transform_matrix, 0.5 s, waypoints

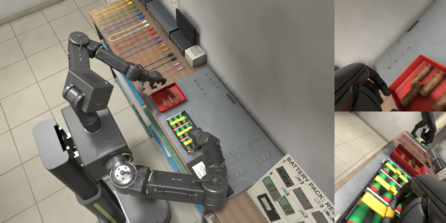R 432 -67 45, -4 10 -99, 2 100 10, 5, tips 15 26 90, 15 49 91, 6 38 53, -8 35 47, -18 35 43. L 430 271 102, 10 -1 -99, -99 10 -10, 13, tips 14 -21 90, 14 -57 92, 5 -36 62, -9 -34 55, -18 -32 50. Base. Camera 103 -617 1370, 19 49 -85, 88 -47 -7
right matrix: -0.999 0.015 -0.040 0.432 0.011 0.995 0.096 -0.067 0.041 0.096 -0.995 0.045; gripper: 0.005; thumb: 0.015 0.026 0.090; index: 0.015 0.049 0.091; middle: 0.006 0.038 0.053; ring: -0.008 0.035 0.047; little: -0.018 0.035 0.043
left matrix: -0.096 -0.990 0.104 0.430 -0.995 0.096 -0.012 0.271 0.002 -0.104 -0.995 0.102; gripper: 0.013; thumb: 0.014 -0.021 0.090; index: 0.014 -0.057 0.092; middle: 0.005 -0.036 0.062; ring: -0.009 -0.034 0.055; little: -0.018 -0.032 0.050
base: 0.000 0.000 0.000

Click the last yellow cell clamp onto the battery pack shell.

right matrix: -0.999 0.018 -0.038 0.432 0.015 0.995 0.095 -0.068 0.040 0.095 -0.995 0.034; gripper: 0.000; thumb: 0.016 0.037 0.085; index: 0.017 0.039 0.086; ring: -0.008 0.035 0.048
left matrix: -0.094 -0.991 0.098 0.430 -0.996 0.094 -0.007 0.271 -0.002 -0.098 -0.995 0.102; gripper: 0.012; thumb: 0.014 -0.022 0.090
base: 0.000 0.001 0.000
